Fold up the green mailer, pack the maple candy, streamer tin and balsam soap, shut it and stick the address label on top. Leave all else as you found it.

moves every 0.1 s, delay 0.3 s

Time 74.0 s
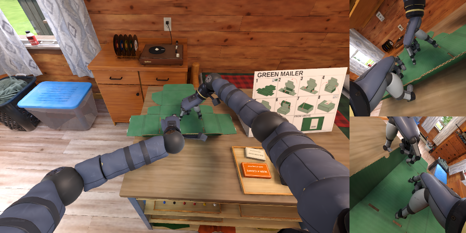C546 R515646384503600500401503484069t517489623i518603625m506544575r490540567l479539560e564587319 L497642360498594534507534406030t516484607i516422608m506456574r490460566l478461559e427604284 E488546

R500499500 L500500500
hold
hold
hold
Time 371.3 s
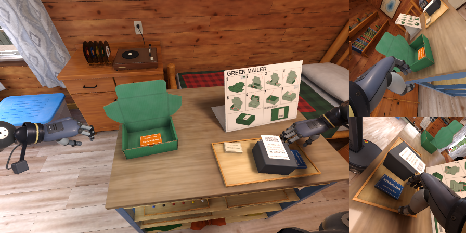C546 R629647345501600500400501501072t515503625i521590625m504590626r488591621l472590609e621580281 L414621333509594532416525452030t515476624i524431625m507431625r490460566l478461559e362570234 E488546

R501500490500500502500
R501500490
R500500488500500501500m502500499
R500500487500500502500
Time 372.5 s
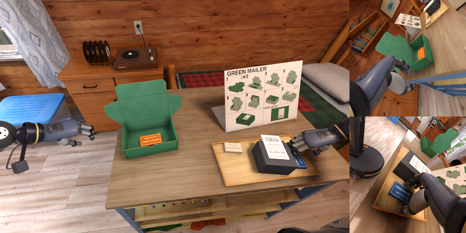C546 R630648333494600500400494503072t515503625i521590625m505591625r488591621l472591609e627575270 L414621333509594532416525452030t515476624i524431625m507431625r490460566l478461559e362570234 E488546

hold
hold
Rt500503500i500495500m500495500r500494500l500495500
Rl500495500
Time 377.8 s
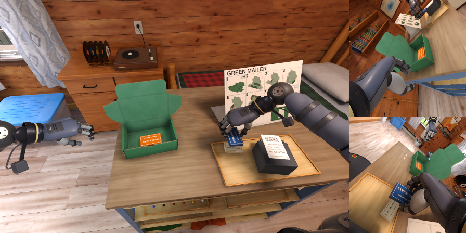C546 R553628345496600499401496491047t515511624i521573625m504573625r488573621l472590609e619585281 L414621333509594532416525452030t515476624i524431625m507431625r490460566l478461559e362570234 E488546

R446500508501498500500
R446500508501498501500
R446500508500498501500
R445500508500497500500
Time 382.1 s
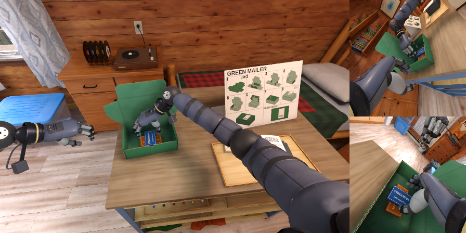C546 R468642357496600499403496478065t515507624i521587626m504586625r488587621l472589609e551600313 L414621333509594532416525452030t515476624i524431625m507431625r490460566l478461559e362570234 E488546

R545484495499504500500i500502499r500504500l499506497
R551494494499504500500i500502499
R551500494499504500500e547502487
R550501494499504500500
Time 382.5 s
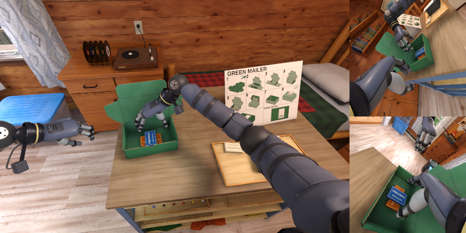C546 R474630356495600500402496480096t515490624i521602625m504604626r488603622l473599605e558597314 L414621333510594532416525452030t515476624i524431625m507431625r490460566l478461559e362570234 E488546

R550500494499504500500
R551499494500504500500
R551500494500504500500
R551500494499504500500
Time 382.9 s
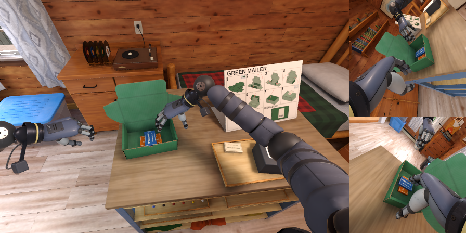C546 R497628353495600499401495487096t515489623i521604624m504605625r487605622l472604603e577598309 L414621333509594532416525452030t515476624i524431625m507431625r490460566l478461559e362570234 E488546

R551500494499504500500
R551500494499504500500
R551500494499504500500
R551500494500504500500
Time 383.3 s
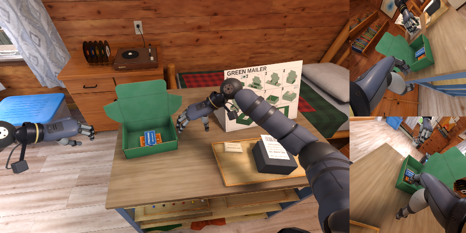C546 R519628351494600500400494493096t515489623i521604624m504605625r487605622l472604603e595597300 L414621333509594532416525452030t515476624i524431625m507431625r490460566l478461559e362570234 E488546

R551500495500504500500
R550500494500504500500
R547505495499504500500
R541514495499504500500
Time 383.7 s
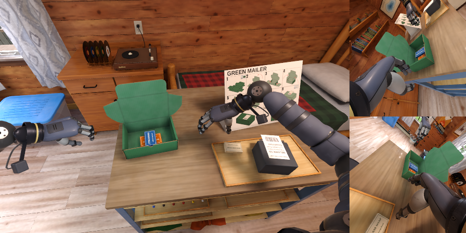C546 R541628349494600500400494500096t515489623i521604624m504605625r487605622l472604603e610592289 L414621333509594532416525452030t515476624i524431625m507431625r490460566l478461559e362570234 E488546

R528516497500504500500
R513509499500502500500
hold
hold
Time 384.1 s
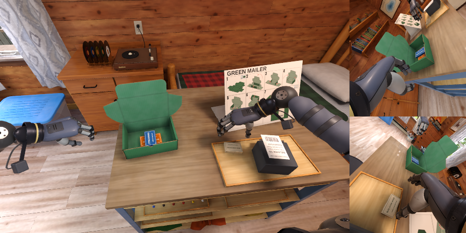C546 R560632347493600500400493506096t515489623i521604624m504605625r487605622l472604603e620585279 L414621333509594532416525452030t515476624i524431625m507431625r490460566l478461559e362570234 E488546

hold
R502516497500500498500t500503501i500497501m500497500r500497500l500498501e500501499
R504532495500500497500e499505497
R504538495500500496500i500498501
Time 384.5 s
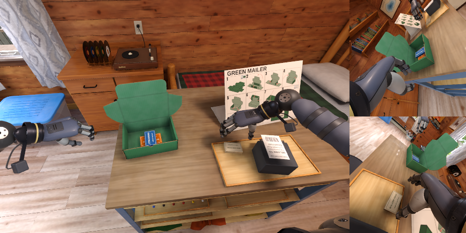C546 R561633347493600500400493507096t515489623i521604624m504605625r487605622l472604603e621584277 L414621333509594532416525452030t515476624i524431625m507431625r490460566l478461559e362570234 E488546

R503535496500500497500
R502529497500500498500
R501521499l500499500
R500512500
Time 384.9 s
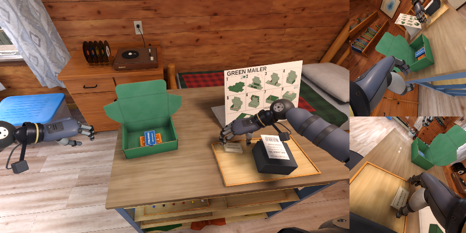C546 R563645345498600500400498507095t515492624i521602625m504602625r488603622l472602604e620587276 L414621333509594532416525452030t515476624i524431625m507431625r490460566l478461559e362570234 E488546

R500504500l501499501
Rl501499501
hold
Rt500504500i500498500m500496500r500496500l500502499
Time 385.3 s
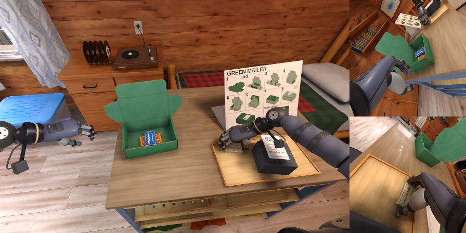C546 R563653344499600500400499507095t515492624i521602626m504602625r488602622l472601604e619590276 L414621333509594532416525452030t515476624i524431625m507431625r490460566l478461559e362570234 E488546

Rr500495500l500498501
R500500500t500504500i500496500m500495500r500495500
Rt500504500i500496500m500495500r500495500
Rt500504500i500496500m500495500r500495500l500498501
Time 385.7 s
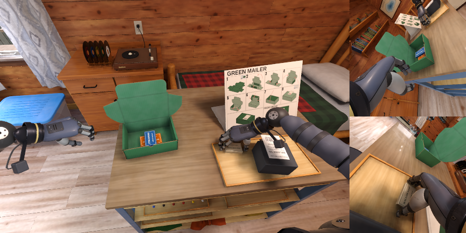C546 R563653344499600500400499507090t515495625i521600626m504600625r488600622l472601604e619590276 L414621333509594532416525452030t515476624i524431625m507431625r490460566l478461559e362570234 E488546

Rt500504500i500497500m500495500r500495500l500498501
Rt500504500i500497500m500495500r500495500l500497501
Rt500504500i500497500m500495500r500495500l500497502
Rt500504500i500497500m500495500r500495500
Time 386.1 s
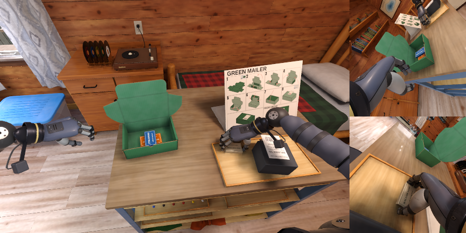C546 R563653344499600500400499507079t515500625i521595626m504594625r488594622l473598606e619590276 L414621333509594532416525452030t515476624i524431625m507431625r490460566l478461559e362570234 E488546

Rt499499500i500497500m500500499r500499500l500497501
Ri500497500m500501500r500501500l500495502
Ri500497500l500494501
Ri500497500
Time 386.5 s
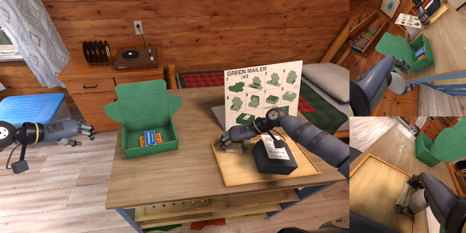C546 R563653344499600500400499507073t516502625i521591626m504589625r488589622l473593608e619590276 L414621333509594532416525452030t515476624i524431625m507431625r490460566l478461559e362570234 E488546

Rt500502500i500501500m500499500l499500500
Rt501510501i500498500m500497500r500499500
Rt501516500i500494500m500495499r500498500l500501500
Rt501517500i500491500
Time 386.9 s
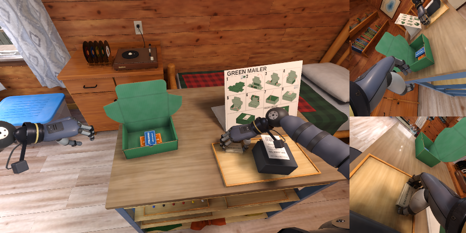C546 R563653344499600500400499507074t515501625i521589626m504591625r488590622l473586609e619590276 L414621333509594532416525452030t515476624i524431625m507431625r490460566l478461559e362570234 E488546

Rt500516500i500490500m500494500r500497500l500499500
Rt500516500i500489500m500493500l500498500
R500500500l500499500
Rr500497500
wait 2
R500485500
R500469500
R500454500
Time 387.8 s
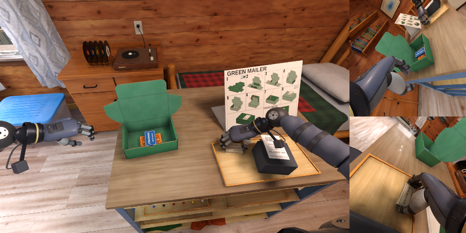C546 R563653345499600500400499507070t516504625i521589626m504589625r487589621l472586609e619590276 L414621333509594532416525452030t515476624i524431625m507431625r490460566l478461559e362570234 E488546

R496450500500499500500t499517499m501495499
R483458502500498500500
R467471504499497500500
R454486505499496500500
